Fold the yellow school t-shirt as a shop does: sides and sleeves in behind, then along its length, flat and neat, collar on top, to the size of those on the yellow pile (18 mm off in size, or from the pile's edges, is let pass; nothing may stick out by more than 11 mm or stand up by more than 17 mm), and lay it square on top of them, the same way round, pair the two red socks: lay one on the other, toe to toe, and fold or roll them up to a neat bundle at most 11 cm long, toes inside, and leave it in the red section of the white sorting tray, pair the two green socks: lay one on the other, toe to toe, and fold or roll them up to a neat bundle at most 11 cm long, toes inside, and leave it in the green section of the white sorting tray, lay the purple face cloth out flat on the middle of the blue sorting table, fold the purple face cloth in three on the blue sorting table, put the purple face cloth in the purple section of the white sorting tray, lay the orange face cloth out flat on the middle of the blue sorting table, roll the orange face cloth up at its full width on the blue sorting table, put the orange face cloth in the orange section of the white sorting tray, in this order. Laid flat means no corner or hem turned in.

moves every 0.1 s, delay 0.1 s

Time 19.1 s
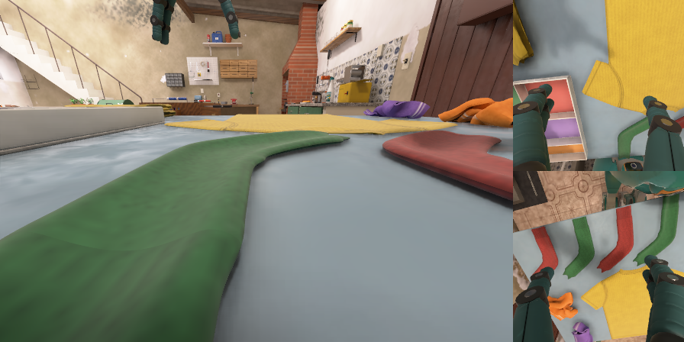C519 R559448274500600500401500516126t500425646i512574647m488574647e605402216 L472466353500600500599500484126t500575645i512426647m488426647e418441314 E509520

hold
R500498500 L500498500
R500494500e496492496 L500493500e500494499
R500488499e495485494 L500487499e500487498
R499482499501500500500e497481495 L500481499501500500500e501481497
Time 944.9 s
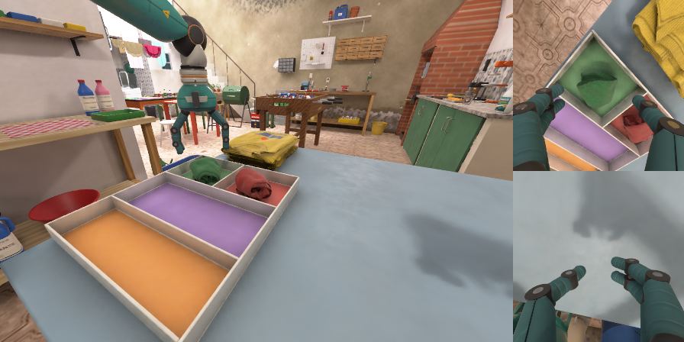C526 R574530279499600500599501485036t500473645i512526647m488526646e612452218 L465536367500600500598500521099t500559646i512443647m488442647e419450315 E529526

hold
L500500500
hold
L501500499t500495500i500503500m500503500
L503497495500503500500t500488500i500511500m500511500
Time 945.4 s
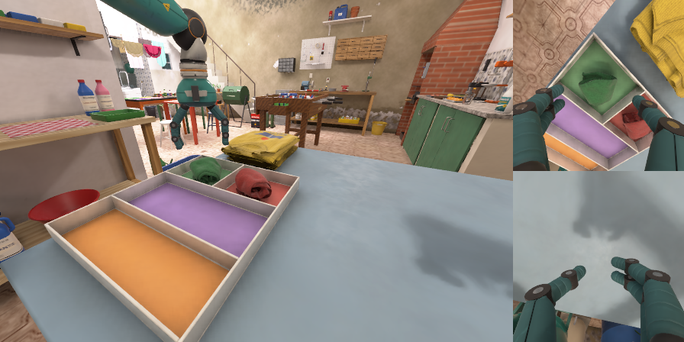C526 R574530279499600500599500485036t500473645i512526647m488526646e612452218 L465534367499600499598501521099t500559646i512443647m488442647e419450315 E529526

L507492489500506499500
L511487481501509499500t500492500i500511500m500511500
L513486475501511500500t500496500
L514488472500512500500t500497500i500511500m500511500
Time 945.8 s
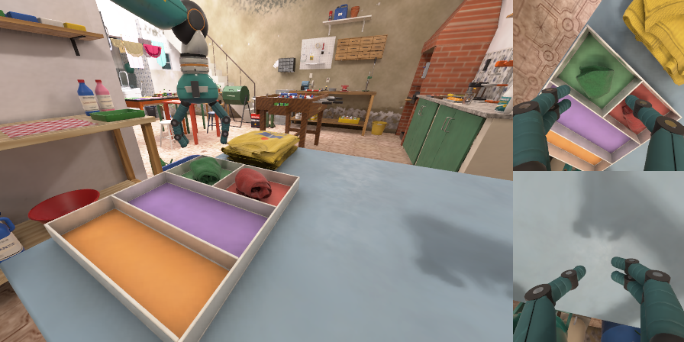C526 R574530279499600500599500485036t500473645i512526647m488526646e612452218 L469530361500600500599500511076t500547646i512454647m488454647e416446313 E529526

L515491471500512500500t500495500i500511500m500512500
L516494471500513500500t500493500i500512500m500512500
L516496471500513500500t500492500i500506500m500510500
L516498471499513500500t500489499i500506499m500505499
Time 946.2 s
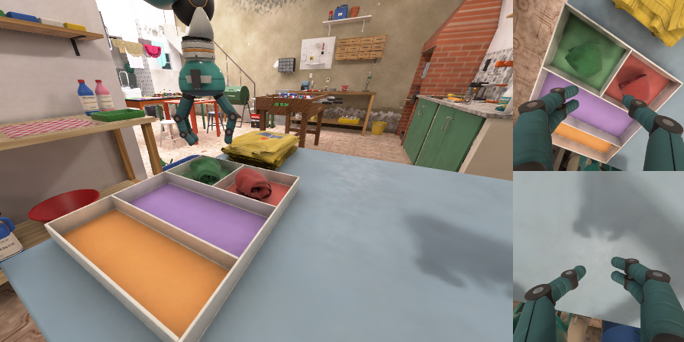C526 R574530279499600500599501485036t500473645i512526647m488526646e612452218 L474527350500600501600500495060t500543646i512465647m488465647e415443312 E529526

L516498471499513500500t500492499i500501499m500501499e504493499
L516498470500513500500t500497499i500505499m500504499e506492499
L517498469500512500500t500497500i500503500m500502500
L517500469499512500500t500498500i500501500m500501500
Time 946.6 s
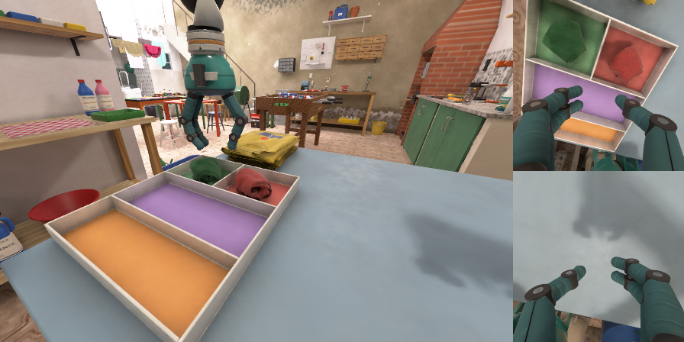C526 R574530279499600500599500485036t500473645i512526647m488526646e612452218 L482526335500600501596500473045t500533645i512471646m488471646e417440311 E529526

L516501470499513500500t500494499i500503500m500503500
L515500474500512500500t500499500i500500501m500500501
L513499478500509500500t500497500i500503500m500503500
L510500483500507500500t500500501i500499500m500499500
